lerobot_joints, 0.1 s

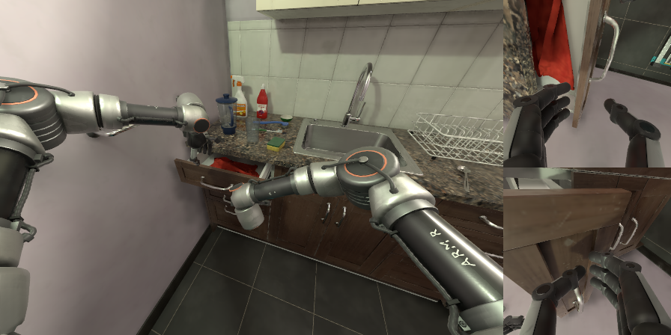R joints 94 -9 -122 79 -154 56 114, 667 143 73, 83 29 -47, -47 -7 -88, 5, tips 0 -11 144, 23 11 146, 0 11 147, -23 11 146. L joints 117 37 -124 92 95 -71 47, 704 330 231, 24 13 -96, -97 8 -23, 52, tips 0 36 145, 23 -34 147, 0 -34 147, -23 -34 147. Torso joints 595. Base. Head 9 36. Camera 135 14 621, 80 13 -59, 16 -99 0
{"right_j1.pos": 93.7, "right_j2.pos": -8.9, "right_j3.pos": -121.6, "right_j4.pos": 79.4, "right_j5.pos": -153.8, "right_j6.pos": 56.0, "right_j7.pos": 114.5, "right_grip.pos": 4, "right_thumb_x.pos": 0.0, "right_thumb_y.pos": -11.4, "right_thumb_z.pos": 144.4, "right_index_x.pos": 23.0, "right_index_y.pos": 11.1, "right_index_z.pos": 146.4, "right_middle_x.pos": 0.0, "right_middle_y.pos": 11.3, "right_middle_z.pos": 147.1, "right_ring_x.pos": -23.0, "right_ring_y.pos": 10.6, "right_ring_z.pos": 146.5, "left_j1.pos": 116.8, "left_j2.pos": 37.4, "left_j3.pos": -123.5, "left_j4.pos": 92.1, "left_j5.pos": 95.2, "left_j6.pos": -70.5, "left_j7.pos": 46.6, "left_grip.pos": 41, "left_thumb_x.pos": 0.0, "left_thumb_y.pos": 35.5, "left_thumb_z.pos": 145.1, "left_index_x.pos": 23.0, "left_index_y.pos": -33.5, "left_index_z.pos": 146.7, "left_middle_x.pos": 0.0, "left_middle_y.pos": -34.1, "left_middle_z.pos": 146.5, "left_ring_x.pos": -23.0, "left_ring_y.pos": -34.1, "left_ring_z.pos": 146.8, "t1.pos": 595.2, "forward.pos": 0.0, "left.pos": 0.0, "turn_left.pos": 0.0, "pan.pos": 9.4, "tilt.pos": 36.3}

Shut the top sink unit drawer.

{"right_j1.pos": 93.4, "right_j2.pos": -8.7, "right_j3.pos": -122.7, "right_j4.pos": 72.3, "right_j5.pos": -152.4, "right_j6.pos": 49.3, "right_j7.pos": 111.9, "right_grip.pos": 7, "right_thumb_x.pos": 0.0, "right_thumb_y.pos": -15.2, "right_thumb_z.pos": 146.2, "right_index_x.pos": 23.0, "right_index_y.pos": 11.3, "right_index_z.pos": 146.1, "right_middle_x.pos": 0.0, "right_middle_y.pos": 11.3, "right_middle_z.pos": 147.1, "right_ring_x.pos": -23.0, "right_ring_y.pos": 10.6, "right_ring_z.pos": 146.4, "left_j1.pos": 116.9, "left_j2.pos": 37.3, "left_j3.pos": -123.4, "left_j4.pos": 91.9, "left_j5.pos": 95.3, "left_j6.pos": -70.6, "left_j7.pos": 46.5, "left_grip.pos": 41, "left_thumb_x.pos": 0.0, "left_thumb_y.pos": 36.0, "left_thumb_z.pos": 144.9, "left_index_x.pos": 23.0, "left_index_y.pos": -33.1, "left_index_z.pos": 146.5, "left_middle_x.pos": 0.0, "left_middle_y.pos": -34.2, "left_middle_z.pos": 146.4, "left_ring_x.pos": -23.0, "left_ring_y.pos": -34.2, "left_ring_z.pos": 146.7, "t1.pos": 594.2, "forward.pos": 0.0, "left.pos": 0.0, "turn_left.pos": 0.0, "pan.pos": 9.4, "tilt.pos": 36.3}
